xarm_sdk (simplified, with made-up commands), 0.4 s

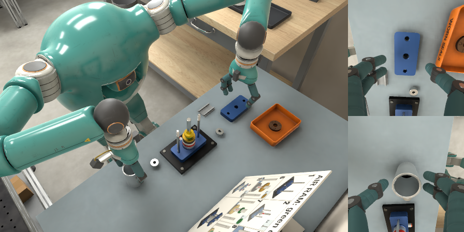R 451 -181 71, 1 0 -100, -100 0 -1, 60, tips 0 -39 145, 12 38 147, -12 38 147. L 478 228 69, 0 0 -100, 100 0 0, 67, tips 0 43 146, 12 -42 146, -12 -42 146. Base. Camera 807 -303 749, -48 38 -79, 66 75 -4
right.set_servo_cartesian([451.3, -181.1, 70.6, -179.7, 0.1, -90.0])
right.set_gripper_position(404)
right.move_thumb(0.0, -39.4, 145.4)
right.move_index(11.5, 37.5, 146.9)
right.move_middle(-11.5, 37.7, 146.8)
left.set_servo_cartesian([478.0, 227.6, 68.6, -179.9, 0.0, 90.2])
left.set_gripper_position(453)
left.move_thumb(0.0, 42.8, 145.6)
left.move_index(11.5, -41.6, 146.4)
left.move_middle(-11.5, -41.5, 146.3)
base.move(0.0, 0.0, 0.0)

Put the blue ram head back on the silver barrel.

right.set_servo_cartesian([451.7, -180.1, 69.6, -179.7, 0.1, -90.0])
right.set_gripper_position(181)
right.move_thumb(0.0, -25.1, 145.4)
right.move_index(11.5, 23.5, 146.9)
right.move_middle(-11.5, 23.6, 146.9)
left.set_servo_cartesian([477.8, 228.8, 45.4, -179.9, 0.0, 90.2])
left.set_gripper_position(456)
left.move_thumb(0.0, 43.1, 145.6)
left.move_index(11.5, -41.7, 146.3)
left.move_middle(-11.5, -41.9, 146.4)
base.move(-0.1, -0.1, 0.0)
